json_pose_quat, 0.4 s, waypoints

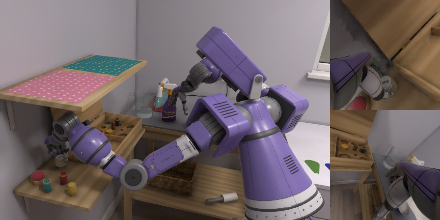R 413 76 183, 0 0 -100, 100 0 0, 96, tips 15 -12 123, 21 106 124, 4 106 125, -13 107 122. L 480 606 54, 3 -8 -100, -95 -32 0, 36, tips 15 -21 125, 24 -71 126, 6 -73 125, -10 -40 59. Base. Camera -486 836 676, 73 -56 -40, -58 -81 6
{"right": {"position": [0.413, 0.076, 0.183], "rotation": [0.000, -0.707, -0.707, 0.000], "gripper": 0.096, "thumb": [0.015, -0.012, 0.123], "index": [0.021, 0.106, 0.124], "middle": [0.004, 0.106, 0.125], "ring": [-0.013, 0.107, 0.122]}, "left": {"position": [0.480, 0.606, 0.054], "rotation": [0.023, 0.812, -0.582, 0.036], "gripper": 0.036, "thumb": [0.015, -0.021, 0.125], "index": [0.024, -0.071, 0.126], "middle": [0.006, -0.073, 0.125], "ring": [-0.010, -0.040, 0.059]}, "base": [0.000, 0.000, 0.000]}

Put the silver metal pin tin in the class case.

{"left": {"position": [0.457, 0.576, 0.103], "rotation": [-0.016, 0.810, -0.583, 0.065], "gripper": 0.022, "thumb": [0.016, -0.030, 0.123], "index": [0.023, -0.067, 0.125], "middle": [0.006, -0.068, 0.124], "ring": [-0.010, -0.042, 0.056]}}
